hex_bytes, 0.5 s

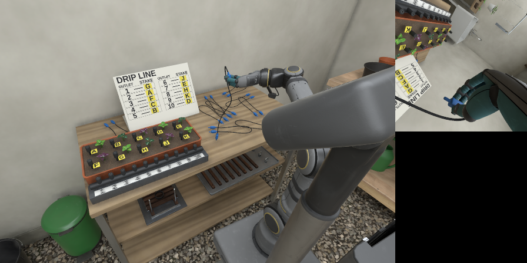R 125 342 746, -55 17 82, -83 0 -55, 7, tips 9 30 104, 18 47 105, 3 51 105. Base. Camera 1544, 0 63 78, 100 0 0

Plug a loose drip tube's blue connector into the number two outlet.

800800800800800800FFF80F7FC7F8800800800800800800800800800
